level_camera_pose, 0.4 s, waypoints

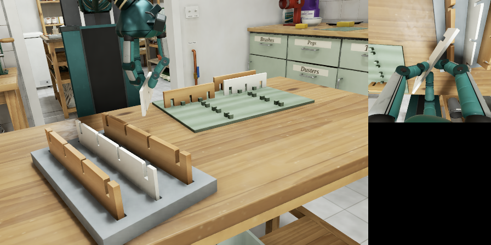R -90 144 634, -1 100 0, -100 -1 0, 14, tips 0 -10 153, 16 9 153, -15 9 153. Base. Camera 289, -2 36 93, 100 6 0
R477536409499600500400499500014t500500500i500500500m500500500 B500500500

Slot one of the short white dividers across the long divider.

R472536386498600499412499548000t500504498i498499499m502498499
